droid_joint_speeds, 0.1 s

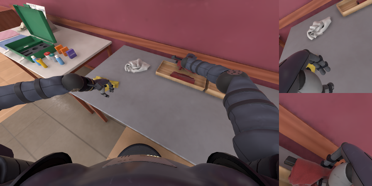R joints 78 27 -109 40 22 -43 100, 812 -412 80, 41 -29 -87, 71 -50 50, 16, tips 14 22 125, 24 52 126, 6 52 127, -10 43 56, -22 42 51. L joints 81 68 -96 128 55 -49 57, 457 186 117, -6 -17 -98, -95 31 0, 25, tips 15 -27 124, 23 -67 125, 6 -67 125, -10 -40 66, -21 -39 60. Torso joints 684. Base. Head 0 54. Camera 123 0 585, 58 0 -81, 0 -100 0

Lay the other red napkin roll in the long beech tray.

[-0.02, 0.07, 0.04, 0.15, 0.08, -0.05, -0.05, 0.99, 0.000, 0.000, 0.000, 0.000, 0.000, 0.000, 0.000, 0.000, 0.000, 0.000, 0.000, 0.000, 0.000, 0.000, 0.000, 0.00, 0.00, 0.00, 0.00, 0.00, 0.00, 0.00, 0.73, 0.000, 0.000, 0.000, 0.000, 0.000, 0.000, 0.000, 0.000, 0.000, 0.000, 0.000, 0.000, 0.000, 0.000, 0.000, 0.000, 0.000, 0.000, 0.00, 0.00, 0.00]
